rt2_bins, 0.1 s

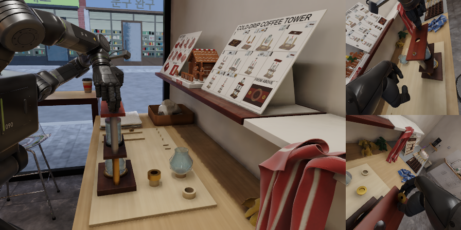R 433 -15 1093, 0 0 -100, 51 -86 0, 22, tips 13 27 124, 24 65 125, 6 63 125, -11 43 56, -22 42 51. L 361 254 1093, 0 0 -100, -82 57 0, 11, tips 17 -28 107, 17 -65 108, 7 -43 74, -10 -40 66, -22 -39 59. Base. Camera 642 -770 1281, 0 96 -27, 100 1 2

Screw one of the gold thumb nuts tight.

0 128 128 128 128 128 128 236 128 128 128 128 128 128 128 128 128 128 128 128 128 128 128 128 128 128 128 128 128 225 128 128 128 128 128 128 128 128 128 128 128 128 128 128 128 128 128 128
